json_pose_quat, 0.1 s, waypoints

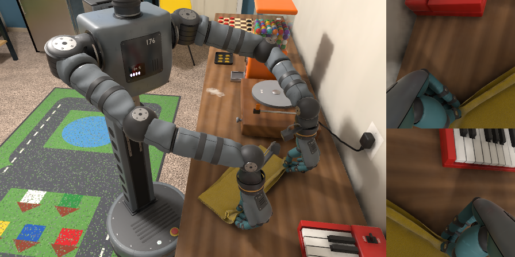R 531 50 33, -43 -4 -90, 90 9 -43, 1, tips 13 29 124, 21 44 124, 5 46 125, -12 47 122, -28 49 109. L 503 286 33, -43 -4 -90, -90 -9 43, 0, tips 17 -35 124, 22 -50 126, 4 -48 125, -12 -47 122, -28 -49 109. Camera 773 -328 697, -60 48 -65, 62 78 1
{"right": {"position": [0.531, 0.050, 0.033], "rotation": [0.149, -0.655, -0.722, 0.165], "gripper": 0.001, "thumb": [0.013, 0.029, 0.124], "index": [0.021, 0.044, 0.124], "middle": [0.005, 0.046, 0.125], "ring": [-0.012, 0.047, 0.122], "little": [-0.028, 0.049, 0.109]}, "left": {"position": [0.503, 0.286, 0.033], "rotation": [0.161, 0.722, -0.656, -0.149], "gripper": 0.000, "thumb": [0.017, -0.035, 0.124], "index": [0.022, -0.050, 0.126], "middle": [0.004, -0.048, 0.125], "ring": [-0.012, -0.047, 0.122], "little": [-0.028, -0.049, 0.109]}}

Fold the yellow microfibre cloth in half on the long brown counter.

{"right": {"rotation": [0.150, -0.655, -0.722, 0.166], "gripper": 0.000, "thumb": [0.016, 0.037, 0.121], "index": [0.021, 0.059, 0.126], "middle": [0.004, 0.062, 0.126], "ring": [-0.013, 0.066, 0.123], "little": [-0.031, 0.069, 0.111]}, "left": {"position": [0.503, 0.286, 0.034], "rotation": [0.160, 0.722, -0.657, -0.145], "thumb": [0.016, -0.039, 0.121], "index": [0.021, -0.059, 0.126], "middle": [0.004, -0.060, 0.124], "ring": [-0.013, -0.068, 0.123], "little": [-0.031, -0.067, 0.111]}}
